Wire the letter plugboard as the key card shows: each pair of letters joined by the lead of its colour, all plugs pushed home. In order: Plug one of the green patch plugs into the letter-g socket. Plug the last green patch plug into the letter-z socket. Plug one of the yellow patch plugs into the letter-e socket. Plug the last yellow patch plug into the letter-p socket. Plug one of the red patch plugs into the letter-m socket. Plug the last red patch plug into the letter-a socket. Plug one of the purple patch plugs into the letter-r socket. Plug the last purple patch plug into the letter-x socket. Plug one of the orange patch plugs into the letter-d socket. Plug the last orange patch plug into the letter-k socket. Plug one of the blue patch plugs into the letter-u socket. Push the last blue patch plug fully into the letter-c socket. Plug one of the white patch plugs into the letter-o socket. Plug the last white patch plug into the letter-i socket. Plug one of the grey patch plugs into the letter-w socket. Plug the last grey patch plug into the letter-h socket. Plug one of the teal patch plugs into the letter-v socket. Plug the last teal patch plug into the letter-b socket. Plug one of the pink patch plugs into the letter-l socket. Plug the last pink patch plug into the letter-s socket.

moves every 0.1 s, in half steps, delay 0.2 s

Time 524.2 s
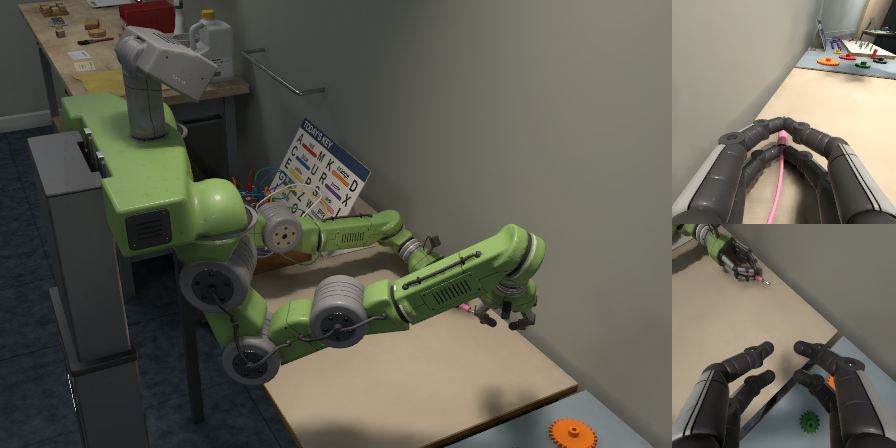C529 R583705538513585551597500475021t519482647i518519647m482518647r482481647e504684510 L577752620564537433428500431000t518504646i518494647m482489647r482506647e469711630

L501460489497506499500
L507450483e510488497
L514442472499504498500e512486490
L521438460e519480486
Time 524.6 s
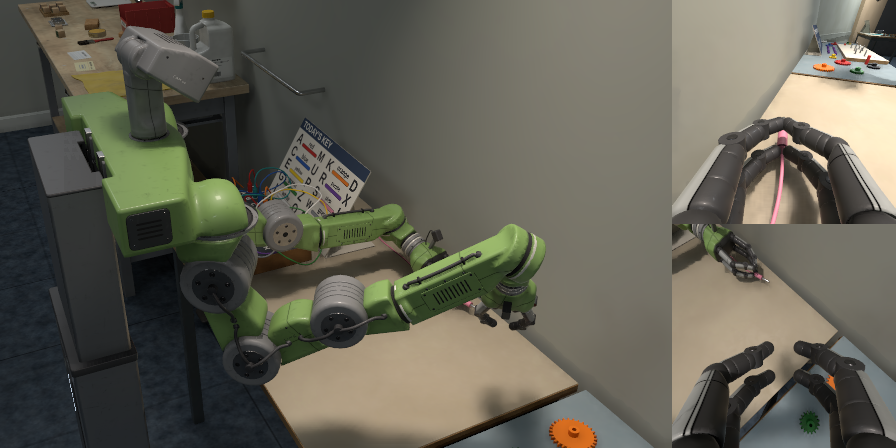C529 R583705538513585551597500475021t519482647i518519647m482518647r482481647e504684510 L578745618563536431426499433000t518504646i518494647m482489647r482506647e469709629

L525436452503502501500e519476481
L525438446503502503500
L522436443503504501500
L515438443503506501500
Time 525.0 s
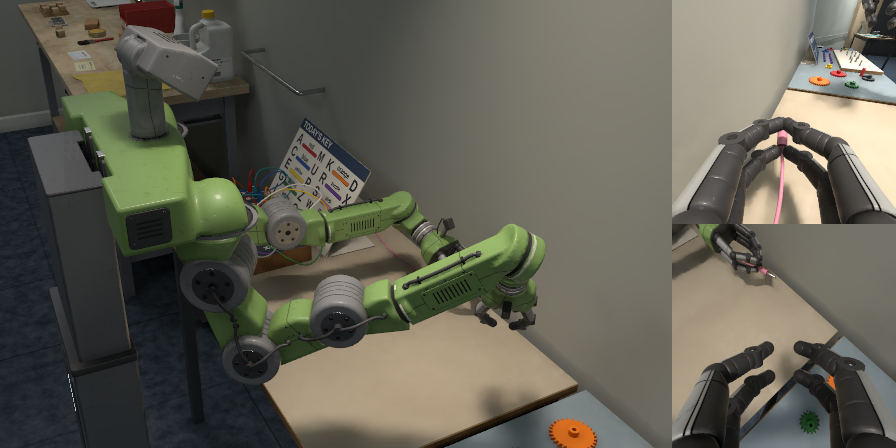C529 R583705538513585551597500475021t519482647i518519647m482518647r482481647e504683510 L584732608561538430425500434000t518504646i518494647m482489647r482506647e473705625

L509438443503506501500
L500438441500508500500
L492438442500512500500
L482438445500514500500
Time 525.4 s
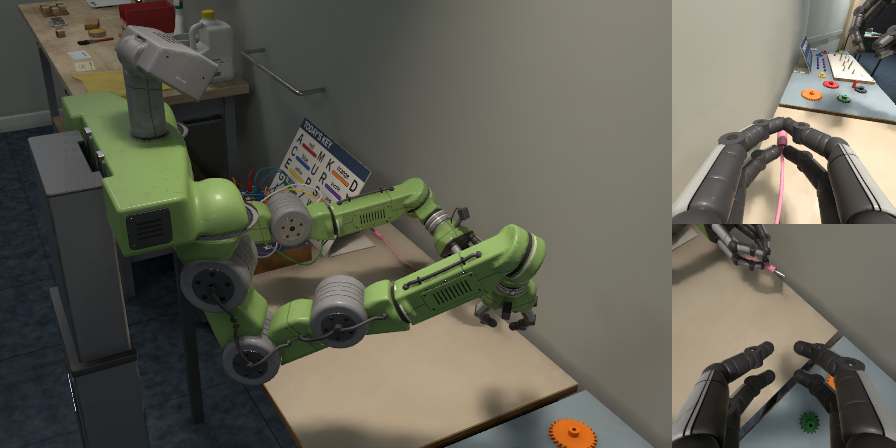C529 R583705538513585551597500475021t519482647i518519647m482518647r482481647e504684510 L586719595557539428422500438000t518504646i518494647m482489647r482506647e476699620

L474438445500516500500
L467440448498518501500
L461440451497520499500
L456444453497520499500
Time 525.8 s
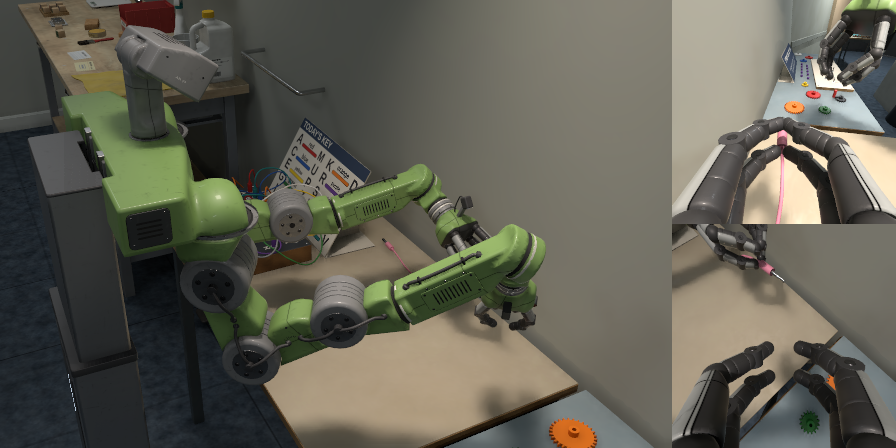C529 R583705537513585551597500475021t519482647i518519647m482518647r482481647e504683510 L582706582549539422415500447000t518504646i518494647m482489647r482506647e476695616

L452446454497520499500
L446448456497520499500
L443450459497522499500
L438454463498522501500
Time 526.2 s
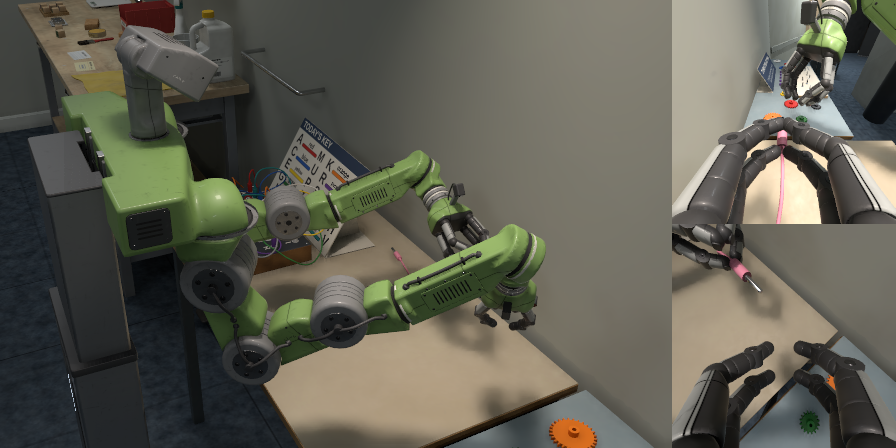C529 R583705538513585551597500475021t519482647i518519647m482518647r482481647e504683510 L572694572538538415409500459000t518504646i518494647m482489647r482506647e474692613

L434458464498520501500
L430460465498520501500
L429460468498522501500
L426462471497520499500
